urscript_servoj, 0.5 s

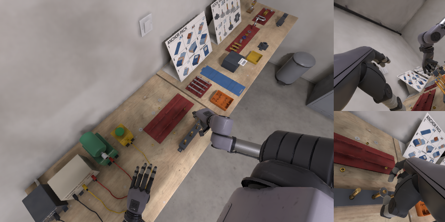R joints -44 30 127 -10 -59 58, 255 -405 912, -4 -2 -100, 87 -50 -2, 20, tips 15 22 108, 23 71 110, 5 44 74, -11 40 66, -27 38 59. L joints -28 -9 116 94 -75 -95, 275 -42 994, 31 -85 -43, -15 40 -91, 96, tips 15 12 123, 26 -105 124, 5 -106 125, -16 -106 122, -40 -102 103. Torso joints 576. Base. Head -52 63. Camera 199 -50 1669, 28 -36 -89, -78 -62 0
servoj([-0.7695, 0.5197, 2.2131, -0.1789, -1.0258, 1.0188]) # right
rq_move(202) # right
set_thumb([0.015, 0.022, 0.108]) # right
set_index([0.023, 0.071, 0.110]) # right
set_middle([0.005, 0.044, 0.074]) # right
set_ring([-0.011, 0.040, 0.066]) # right
set_little([-0.027, 0.038, 0.059]) # right
servoj([-0.4901, -0.1652, 2.0319, 1.6491, -1.3048, -1.6639]) # left
rq_move(0) # left
set_thumb([0.015, 0.012, 0.123]) # left
set_index([0.026, -0.105, 0.124]) # left
set_middle([0.005, -0.106, 0.125]) # left
set_ring([-0.016, -0.106, 0.122]) # left
set_little([-0.040, -0.102, 0.103]) # left
set_torso([0.576])
set_base([0.000, 0.000, 0.0000])
set_head([-0.9002, 1.0988])

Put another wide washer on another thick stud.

servoj([-0.5716, 0.4812, 2.1497, -0.0926, -1.1155, 0.8933]) # right
set_index([0.023, 0.071, 0.109]) # right
set_ring([-0.011, 0.040, 0.065]) # right
servoj([-0.4891, -0.1645, 2.0322, 1.6491, -1.3042, -1.6630]) # left
